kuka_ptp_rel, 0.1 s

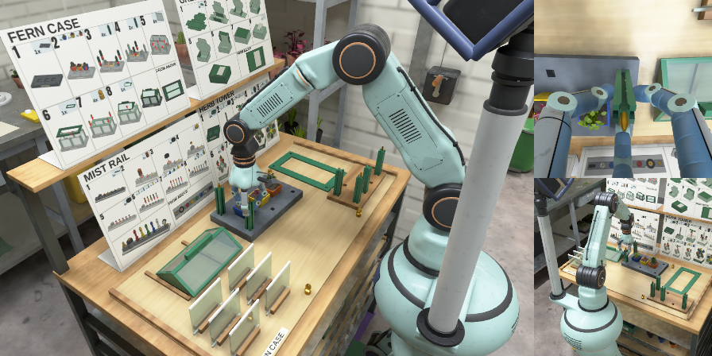R joints -11 30 101 2 49 -48, 483 100 110, -7 2 -100, 53 84 -1, 17, tips 0 -18 147, 15 11 147, -12 6 145. Torso joints 321. Base. Camera -25 793 810, 44 -69 -57, -84 -54 0

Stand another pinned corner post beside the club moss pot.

GRIP(23.8)
SET_thumb({thumb_x 0.0, thumb_y -2.6, thumb_z 0.2})
SET_index({index_x 2.4, index_y 1.5, index_z 0.1})
SET_middle({middle_x -2.1, middle_y 1.0, middle_z 0.1})
